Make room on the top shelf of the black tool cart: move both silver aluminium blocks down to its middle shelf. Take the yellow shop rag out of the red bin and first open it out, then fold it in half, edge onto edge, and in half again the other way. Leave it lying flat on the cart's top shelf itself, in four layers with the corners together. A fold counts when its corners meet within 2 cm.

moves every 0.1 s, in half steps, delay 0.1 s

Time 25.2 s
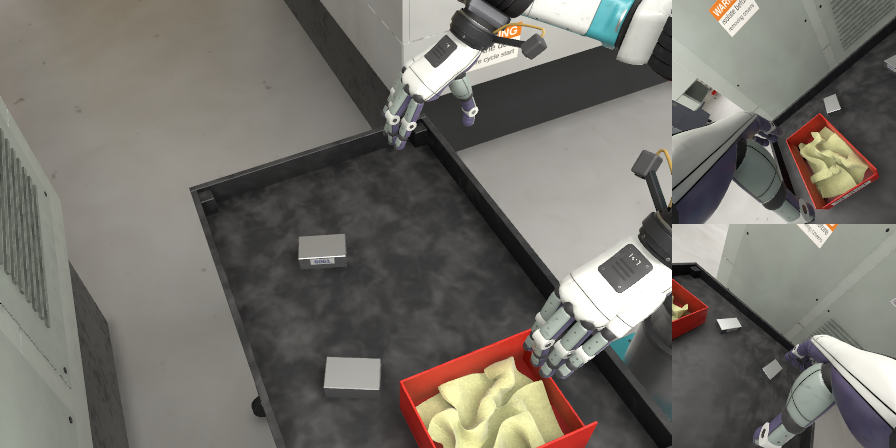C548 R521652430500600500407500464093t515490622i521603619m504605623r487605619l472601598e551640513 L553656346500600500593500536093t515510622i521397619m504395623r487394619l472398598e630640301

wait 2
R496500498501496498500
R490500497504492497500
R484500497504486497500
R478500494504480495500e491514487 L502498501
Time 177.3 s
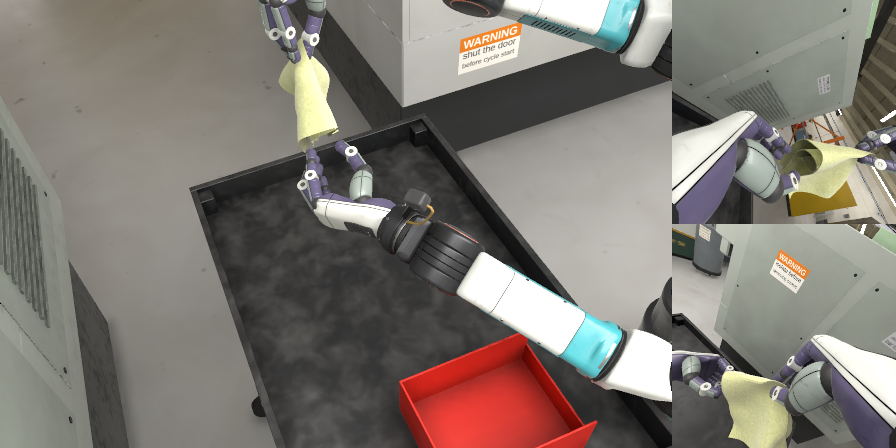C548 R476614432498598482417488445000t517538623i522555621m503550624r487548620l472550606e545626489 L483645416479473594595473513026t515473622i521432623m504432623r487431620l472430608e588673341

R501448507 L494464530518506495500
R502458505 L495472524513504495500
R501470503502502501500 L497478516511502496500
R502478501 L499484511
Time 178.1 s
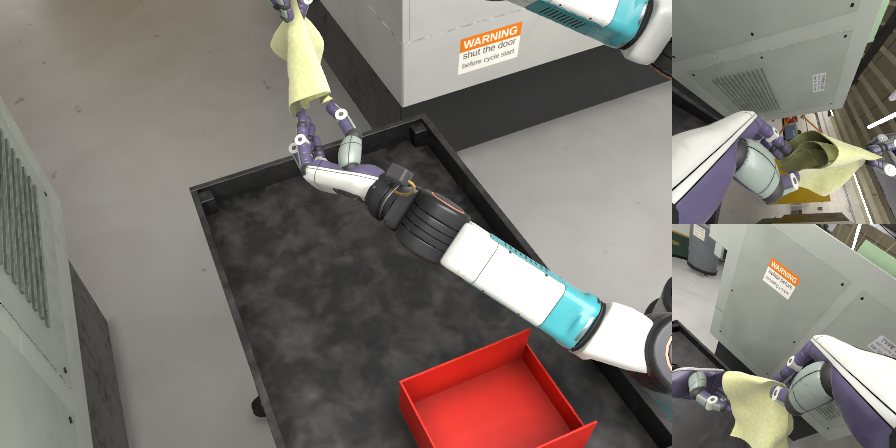C548 R476604434498598483416489447000t517538623i522555621m503550624r487548620l472550606e548617483 L482638422482462591595468506026t515473622i521432623m504432623r487431620l472430608e585672347

hold
R502498501
hold
hold
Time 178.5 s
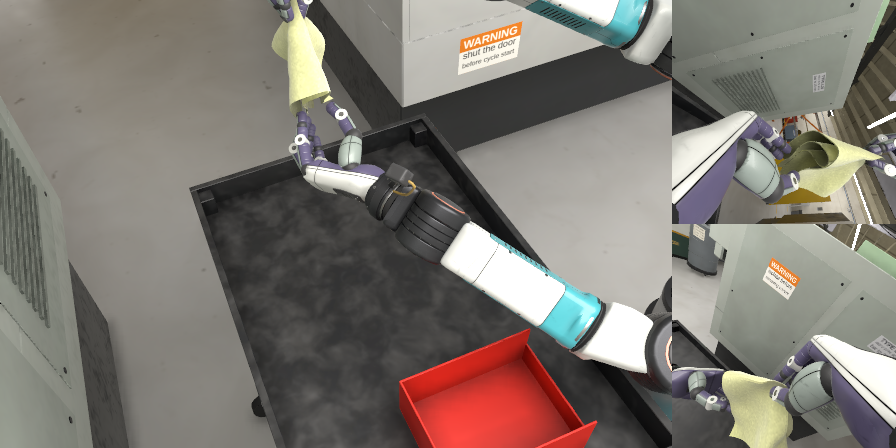C548 R476604434498598483416489447000t517538623i522555621m503550624r487548620l472550606e548617483 L482638422482462591595468506026t515473622i521432623m504432623r487431620l472430608e585672347

hold
hold
hold
hold
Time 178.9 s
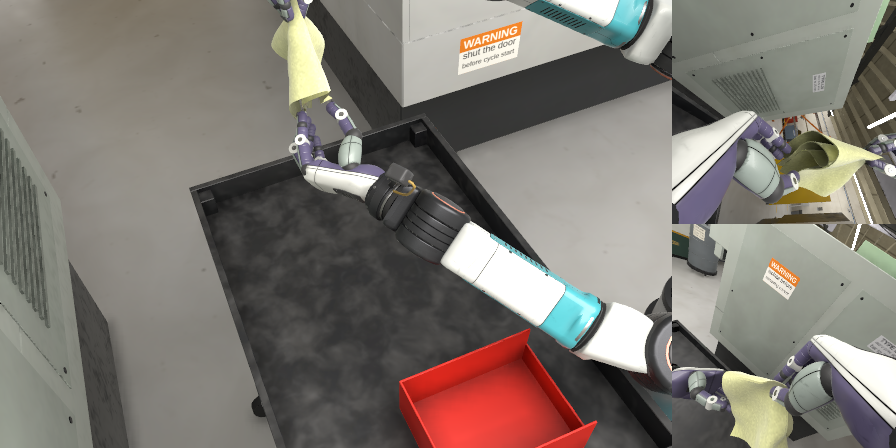C548 R476604434498598483416488447000t517538623i522555621m503550624r487548620l472550606e548617483 L482638422482462591595468506026t515473622i521432623m504432623r487431620l472430608e585672347

hold
hold
hold
hold
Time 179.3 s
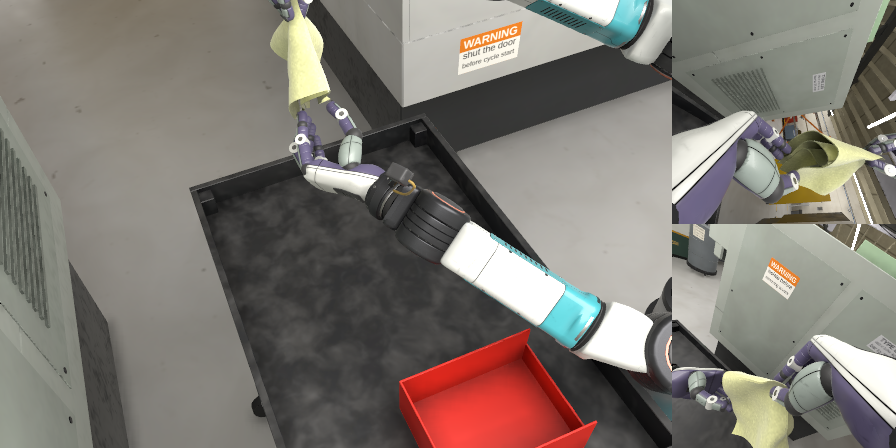C548 R477604434498598483416488447000t517538623i522555621m503550624r487548620l472550606e548617483 L482638423482462591595468506026t515473622i521432623m504432623r487431620l472430608e585672347

R500500500 L500500500
R501500498 L501498498
R501498498
hold
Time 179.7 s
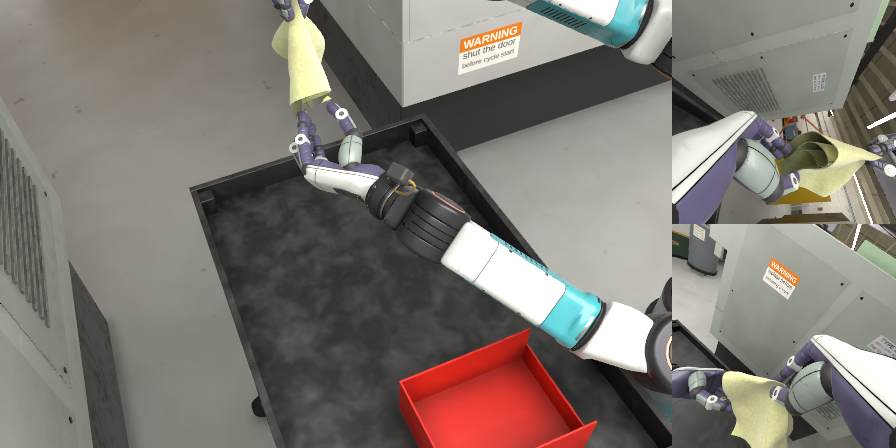C548 R476604434498598483416489447000t517538623i522555621m503550624r487548620l472550606e548617483 L482638422481462591595468506026t515473622i521432623m504432623r487431620l472430608e585672347

hold
hold
hold
L507502508t500498500i500503500m500503500r500503500l500503500
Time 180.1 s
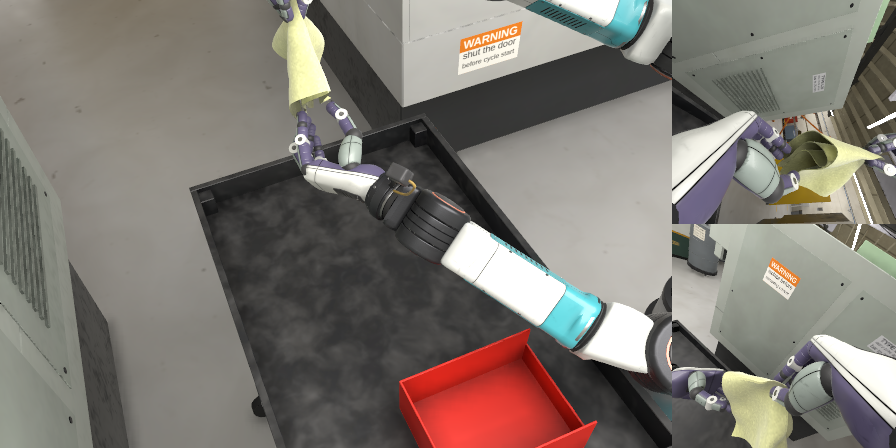C548 R476604434498598483416489446000t517538623i522555621m503550624r487548620l472550606e548617483 L482638422481462591595468506026t515473622i521432623m504432623r487431620l472430608e585672347

L515506514500502500500t500497499m500501499
L517506515t501490497i500507499m500503499r500505500l500505500
L514506516t500498500i500501500m500501500r500501500l500501500
L511500519t500496499i500505499m500502500r500503500l500503500
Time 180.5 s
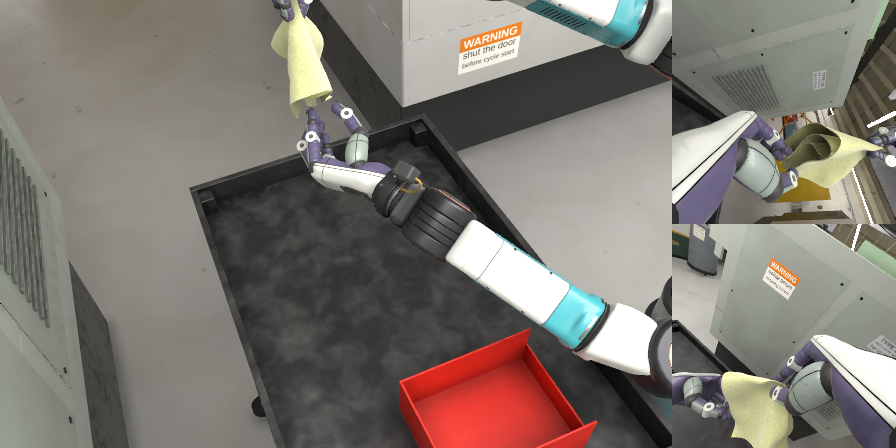C548 R476604434498598483416488447000t517538623i522555621m503550624r487548620l472550606e548617483 L485639425482462591595468505016t516467620i521437623m504434622r487435620l472434608e585672345

L506498523t499504501i500498500m500500501r500499500l500499500
L502494523t500502501
L498490521
L497490521t500501501e491480509
